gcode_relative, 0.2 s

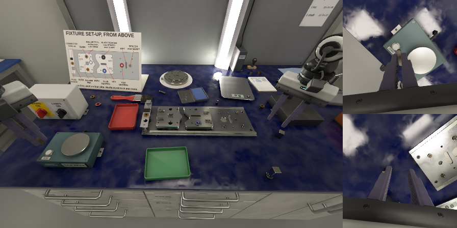R 498 -393 101, 1 0 -100, 73 68 1, 38. L 396 403 128, 0 0 -100, 83 -56 0, 9. Base. Head 0 46. Camera 151 0 487, 70 0 -72, 0 -100 0

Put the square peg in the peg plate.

T1 G91 G1 X-5.7 Y-32.2 Z-6.6 A0.0 B0.4 C5.0 S38.0
T2 G91 G1 X0.0 Y0.0 Z0.0 A0.0 B0.0 C0.0 S6.8
